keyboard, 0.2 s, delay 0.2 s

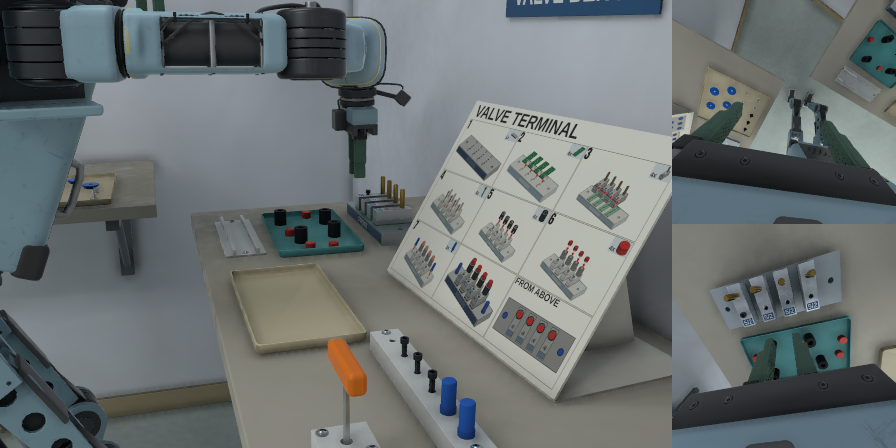R 38 263 1271, 0 100 2, 23 2 -97, 25. L -385 -9 1492, 0 100 0, 50 0 -87, 110. Base. Camera 381, 0 28 96, 100 1 0

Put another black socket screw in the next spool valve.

R> a10 s53 k1 e1
